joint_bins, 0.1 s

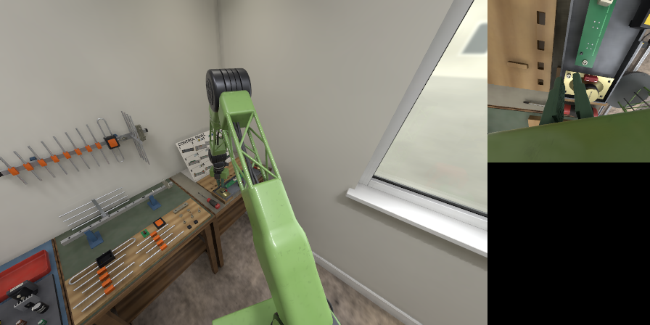R joints -7 45 107 -1 28 39, 830 91 31, 0 0 -100, -52 -85 0, 16. Torso joints 615. Base. Camera 25 170 760, 79 -23 -56, -28 -96 0

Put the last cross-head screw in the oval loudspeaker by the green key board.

128 128 127 128 129 128 40 128 128 128 128
